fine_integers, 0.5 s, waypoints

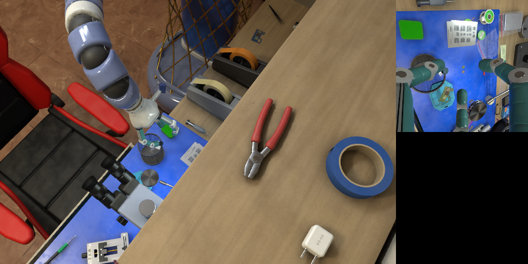R 677 366 947, -12 45 -88, 59 75 30, 57, tips 0 -37 147, 31 18 147, -31 18 147. Camera 971 693 1926, -33 -23 -91, -58 81 1
67665,36648,94722,-8378,-26910,-5943,5666,0,-3659,14670,3133,1805,14673,-3134,1819,14692

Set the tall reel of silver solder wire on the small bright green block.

65902,39280,94510,-13842,-23587,-5780,5794,0,-3706,14714,3247,1896,14625,-3255,1873,14639
